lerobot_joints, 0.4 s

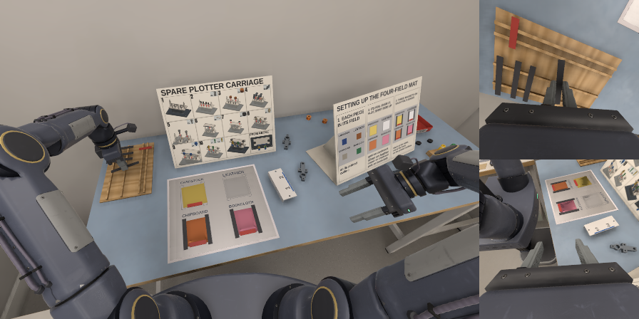R joints 14 7 -30 110 22 85 39, 294 -305 170, -1 73 -68, 100 0 -1, 65. L joints 20 44 3 68 -23 64 -74, 559 401 50, 0 -1 -100, -91 -42 0, 12. Torso joints 515. Base. Head -3 50. Camera 50 -4 665, 64 -3 -77, -5 -100 0
{"right_j1.pos": 14.3, "right_j2.pos": 6.6, "right_j3.pos": -30.1, "right_j4.pos": 110.0, "right_j5.pos": 22.0, "right_j6.pos": 85.0, "right_j7.pos": 39.5, "right_grip.pos": 59, "left_j1.pos": 20.4, "left_j2.pos": 43.6, "left_j3.pos": 3.5, "left_j4.pos": 67.5, "left_j5.pos": -23.4, "left_j6.pos": 64.5, "left_j7.pos": -74.0, "left_grip.pos": 11, "t1.pos": 515.2, "forward.pos": 0.0, "left.pos": 0.0, "turn_left.pos": 0.0, "pan.pos": -3.1, "tilt.pos": 49.9}

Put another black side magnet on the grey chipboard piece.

{"right_j1.pos": 14.3, "right_j2.pos": 6.6, "right_j3.pos": -30.1, "right_j4.pos": 109.9, "right_j5.pos": 22.0, "right_j6.pos": 85.0, "right_j7.pos": 39.4, "right_grip.pos": 59, "left_j1.pos": 9.4, "left_j2.pos": 35.8, "left_j3.pos": -2.8, "left_j4.pos": 86.6, "left_j5.pos": -19.7, "left_j6.pos": 55.9, "left_j7.pos": -37.2, "left_grip.pos": 8, "t1.pos": 515.2, "forward.pos": 0.1, "left.pos": 0.1, "turn_left.pos": 0.0, "pan.pos": -3.1, "tilt.pos": 49.9}
